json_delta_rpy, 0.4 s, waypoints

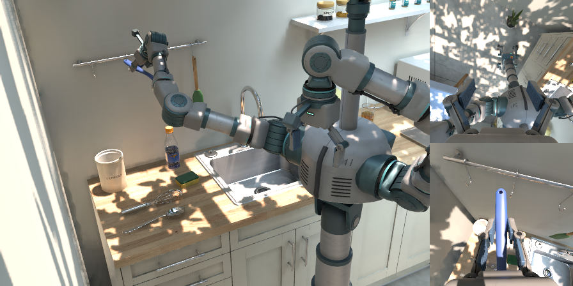R 110 -897 563, -4 -79 -61, -100 1 6, 24. L 357 139 641, 0 0 -100, 0 -100 0, 96. Base. Camera 1046 595 1120, -59 -66 -47, -72 69 -6

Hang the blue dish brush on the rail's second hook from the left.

{"right": {"position": {"x": -30.6, "y": -32.2, "z": -28.3}, "rotation": {"roll": 0.5, "pitch": -0.4, "yaw": -0.1}, "grip": 0.00}, "left": {"position": {"x": 0.0, "y": -0.4, "z": 0.0}, "rotation": {"roll": -0.1, "pitch": 0.0, "yaw": 0.0}}}
